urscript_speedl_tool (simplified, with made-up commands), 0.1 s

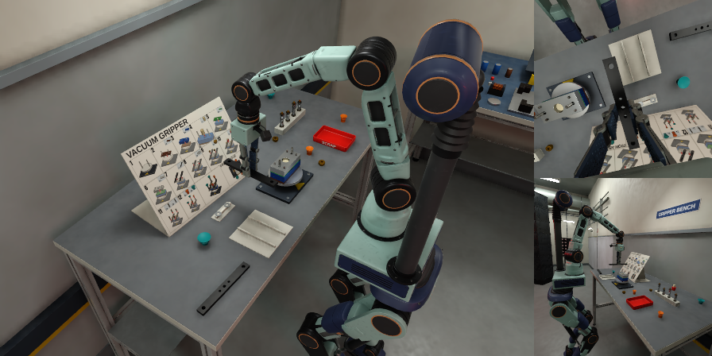R -54 830 1008, 0 100 0, -59 0 -81, 23. Base. Camera 1857, 0 65 76, 100 0 0

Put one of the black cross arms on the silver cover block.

speedl(in_tool([0.058, -0.220, -0.042, -0.02, -0.03, -0.07]), a=5)
rq_move(254)
set_base([0.000, 0.000, 0.00])
